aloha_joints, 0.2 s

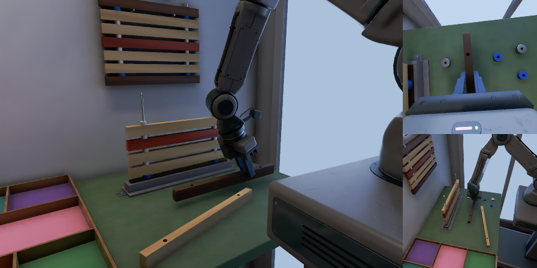R joints -3 46 14 119 -65 39 -23, 485 12 44, 4 -42 -91, -100 -10 0, 17. Torso joints 580. Base. Camera -103 461 315, 87 -45 -21, -46 -89 -1
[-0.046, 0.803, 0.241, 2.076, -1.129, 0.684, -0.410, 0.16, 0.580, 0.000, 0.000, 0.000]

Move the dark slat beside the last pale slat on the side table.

[-0.059, 0.839, 0.223, 2.066, -1.160, 0.661, -0.375, 0.00, 0.580, 0.000, 0.000, 0.000]
